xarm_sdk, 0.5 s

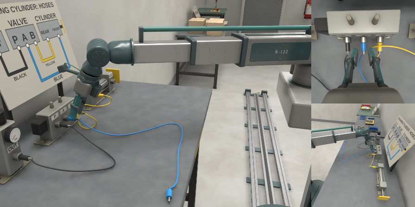R 834 336 86, 43 1 -90, 3 -100 0, 28. Camera 347 1111 490, 24 -89 -39, -97 -26 0
arm.set_servo_cartesian([834.3, 336.4, 85.7, 179.9, -25.4, 1.5])
arm.set_gripper_position(245)

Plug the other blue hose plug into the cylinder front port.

arm.set_servo_cartesian([758.4, 368.3, 123.7, 179.8, -24.9, 22.7])
